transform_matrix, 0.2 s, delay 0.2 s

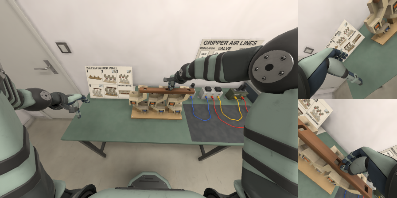R 590 -118 322, 0 12 -99, 100 2 0, 6, tips 12 29 104, 18 49 105, 3 48 105, -10 50 102. L 419 335 329, 0 0 -100, -100 0 0, 79, tips 13 7 104, 17 -85 105, 3 -85 106, -11 -86 102. Base. Camera 132 3 728, 67 1 -75, 2 -100 0
right matrix: -0.017 1.000 -0.002 0.590 0.993 0.017 0.119 -0.118 0.119 0.000 -0.993 0.322; gripper: 0.006; thumb: 0.012 0.029 0.104; index: 0.018 0.049 0.105; middle: 0.003 0.048 0.105; ring: -0.010 0.050 0.102
left matrix: 0.002 -1.000 0.004 0.419 -1.000 -0.002 0.002 0.335 -0.002 -0.004 -1.000 0.329; gripper: 0.079; thumb: 0.013 0.007 0.104; index: 0.017 -0.085 0.105; middle: 0.003 -0.085 0.106; ring: -0.011 -0.086 0.102
base: 0.000 0.000 0.000

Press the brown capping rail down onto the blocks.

right matrix: -0.016 1.000 -0.006 0.591 0.993 0.017 0.119 -0.117 0.119 -0.004 -0.993 0.316; gripper: 0.008; thumb: 0.013 0.029 0.104; middle: 0.003 0.050 0.106
left matrix: 0.002 -1.000 0.004 0.419 -1.000 -0.002 0.002 0.334 -0.002 -0.004 -1.000 0.329; thumb: 0.013 0.007 0.105
